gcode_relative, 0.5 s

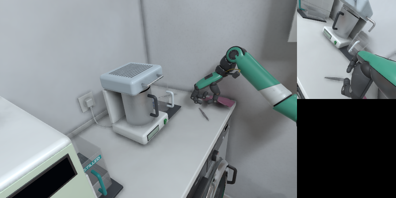R 610 -103 57, 0 -1 -100, 93 36 0, 10, tips 24 37 133, 26 80 136, 9 54 93. Camera 341 646 523, 57 -67 -47, -80 -59 -12

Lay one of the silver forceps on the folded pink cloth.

G91 G1 X2.4 Y6.9 Z-14.8 A-0.2 B-0.2 C17.7 S10.3
